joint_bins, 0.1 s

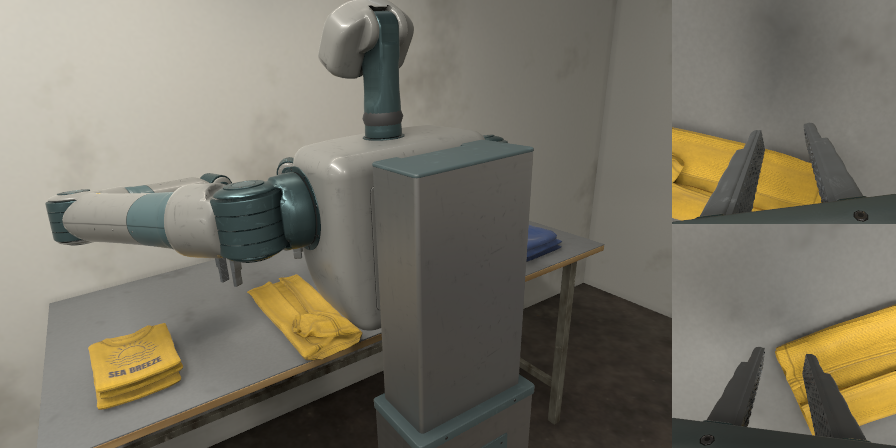R joints 81 20 -88 83 82 -88 4, 663 -71 96, 0 0 -100, -86 51 0, 42. L joints 85 38 -93 108 85 -85 5, 572 173 113, 0 0 -100, 91 41 -1, 43. Torso joints 722. Base. Camera -587 432 665, 84 -43 -34, -48 -87 -8

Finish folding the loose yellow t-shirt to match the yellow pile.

128 128 128 128 128 129 117 89 128 124 128 120 128 128 116 87 128 128 128 128
